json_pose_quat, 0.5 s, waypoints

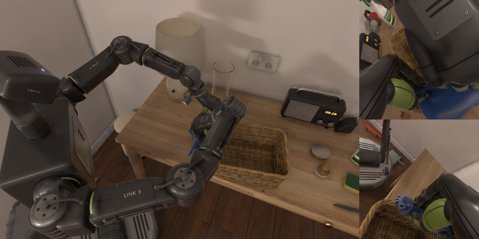R 517 -43 180, 8 1 -100, -76 64 -5, 3, tips 17 30 124, 22 49 125, 3 48 126, -12 47 122, -27 48 109. L 589 27 182, -5 2 -100, -77 63 5, 0, tips 17 -36 124, 22 -51 126, 4 -49 126, -13 -47 122, -28 -49 109. Camera 263 -506 863, 23 64 -73, 93 -36 -3
{"right": {"position": [0.517, -0.043, 0.180], "rotation": [0.038, -0.423, 0.905, -0.010], "gripper": 0.003, "thumb": [0.017, 0.030, 0.124], "index": [0.022, 0.049, 0.125], "middle": [0.003, 0.048, 0.126], "ring": [-0.012, 0.047, 0.122], "little": [-0.027, 0.048, 0.109]}, "left": {"position": [0.589, 0.027, 0.182], "rotation": [0.019, 0.428, -0.903, -0.020], "gripper": 0.000, "thumb": [0.017, -0.036, 0.124], "index": [0.022, -0.051, 0.126], "middle": [0.004, -0.049, 0.126], "ring": [-0.013, -0.047, 0.122], "little": [-0.028, -0.049, 0.109]}}

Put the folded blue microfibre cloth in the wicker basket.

{"right": {"position": [0.611, -0.129, 0.093], "rotation": [0.098, -0.431, 0.884, -0.153], "gripper": 0.000, "thumb": [0.018, 0.059, 0.113], "index": [0.019, 0.033, 0.118], "middle": [0.005, 0.039, 0.120], "little": [-0.028, 0.048, 0.109]}, "left": {"position": [0.678, -0.052, 0.101], "rotation": [-0.026, 0.465, -0.883, 0.055], "thumb": [0.018, -0.065, 0.112], "index": [0.019, -0.032, 0.117], "middle": [0.004, -0.041, 0.121], "little": [-0.028, -0.050, 0.109]}}
